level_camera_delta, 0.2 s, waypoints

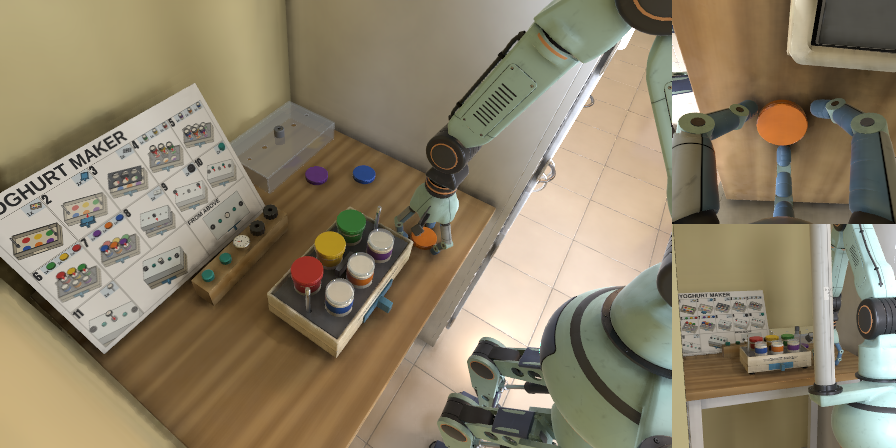R 218 693 535, 0 100 0, -49 0 87, 65, tips 0 -40 147, 35 20 146, -35 20 146. Base. Camera 1527, 3 78 63, 100 -4 0

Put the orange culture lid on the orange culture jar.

R500502499500500500482t500507500i493496500m507496500 B500500500
